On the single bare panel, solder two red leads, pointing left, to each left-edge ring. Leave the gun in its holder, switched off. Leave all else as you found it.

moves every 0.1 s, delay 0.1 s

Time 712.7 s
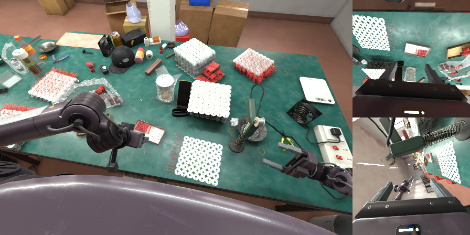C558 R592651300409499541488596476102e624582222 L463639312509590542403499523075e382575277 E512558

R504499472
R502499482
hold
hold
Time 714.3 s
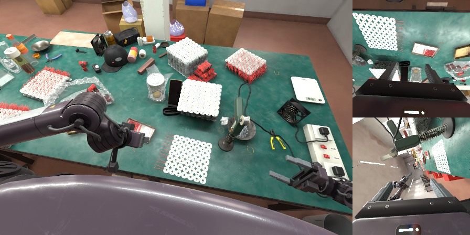C558 R595651289409499541488596476102e629579216 L463639313509590542403499523075e386575277 E512558

B504444500
B504446500
B504449501
B503454501
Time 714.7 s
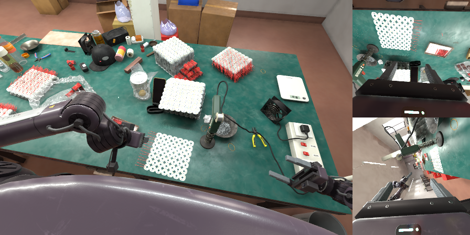C558 R594651289409499541488596476102e625579217 L463639313509590543403499523075e382575277 E512558

B503461500
B502470500
B501479500
B501489500
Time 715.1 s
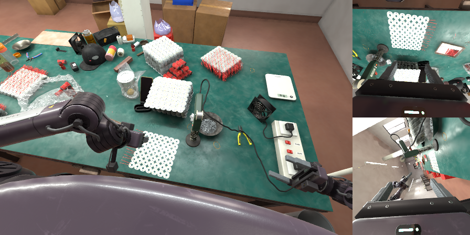C558 R594651289409499541488596476102e624578217 L462638313509590543403499522075e380574277 E512558

hold
hold
hold
hold
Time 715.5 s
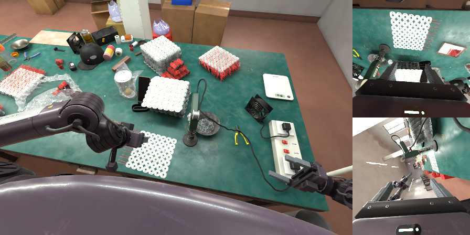C558 R594651289409499541488596476102e625578216 L462639313509590542403499522075e382574277 E512558

hold
hold
R502500502493501500500
R503500506486503500500
